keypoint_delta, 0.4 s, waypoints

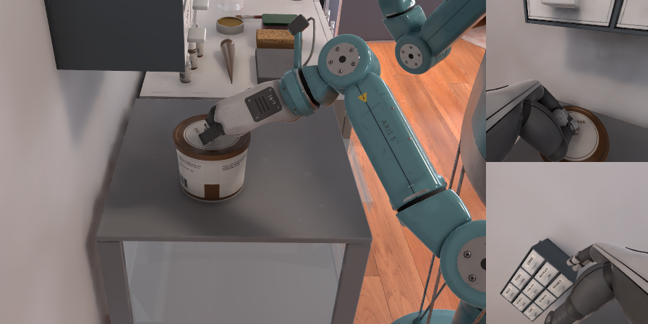R 130 211 1050, -23 -12 -97, -97 -7 24, 96, tips 15 -12 123, 21 106 124, 4 106 125. L -32 428 678, -45 70 55, 76 -1 65, 0, tips 22 -44 81, 17 -48 125, 6 -44 75. Camera 1413, 2 58 81, 100 -3 0

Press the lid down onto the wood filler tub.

R500500500 L501515500499500501499500501t500500500i500500500m500500500
